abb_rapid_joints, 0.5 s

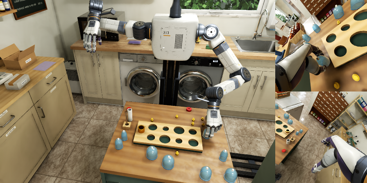R joints 73 101 -37 124 -83 85 -153, 379 -420 433, 0 0 -100, 100 0 0, 96, tips 15 -12 123, 21 106 124, 4 106 125, -13 107 122, -28 104 102. L joints 23 41 -39 107 21 -69 45, 544 231 31, 0 0 -100, -100 -2 0, 34, tips 15 -23 124, 24 -73 125, 6 -72 125, -10 -40 64, -21 -39 58. Torso joints 840. Base. Camera 1361 4 818, -82 -16 -55, -18 98 -2
T_ROB_R: MoveAbsJ [73.0,100.9,-36.6,123.6,-82.7,85.1,-153.2], vmax, fine, tool0;
T_ROB_R: g_MoveTo 96.0;
T_ROB_R: Set_thumb [15.0,-12.0,123.1];
T_ROB_R: Set_index [21.1,105.7,124.2];
T_ROB_R: Set_middle [4.0,106.2,125.3];
T_ROB_R: Set_ring [-12.5,106.7,121.6];
T_ROB_R: Set_little [-28.1,104.4,102.2];
T_ROB_L: MoveAbsJ [22.7,41.3,-39.3,106.5,20.5,-69.0,44.6], vmax, fine, tool0;
T_ROB_L: g_MoveTo 33.6;
T_ROB_L: Set_thumb [14.9,-23.5,124.3];
T_ROB_L: Set_index [24.2,-72.6,125.2];
T_ROB_L: Set_middle [6.2,-71.6,124.9];
T_ROB_L: Set_ring [-9.9,-40.1,64.0];
T_ROB_L: Set_little [-21.0,-39.0,58.2];
Set_torso [840.1];
Set_base [0.0,0.0,0.0];

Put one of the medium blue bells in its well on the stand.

T_ROB_R: MoveAbsJ [73.0,100.9,-36.7,123.6,-82.7,85.0,-153.2], vmax, fine, tool0;
T_ROB_R: Set_thumb [14.9,-11.9,123.1];
T_ROB_L: MoveAbsJ [26.9,42.6,-39.2,111.5,24.8,-75.0,44.1], vmax, fine, tool0;
T_ROB_L: g_MoveTo 18.6;
T_ROB_L: Set_thumb [17.0,-42.0,119.1];
T_ROB_L: Set_index [22.2,-60.6,122.2];
T_ROB_L: Set_middle [6.2,-62.6,121.9];
T_ROB_L: Set_ring [-9.7,-39.9,58.4];
T_ROB_L: Set_little [-20.6,-39.1,53.6];
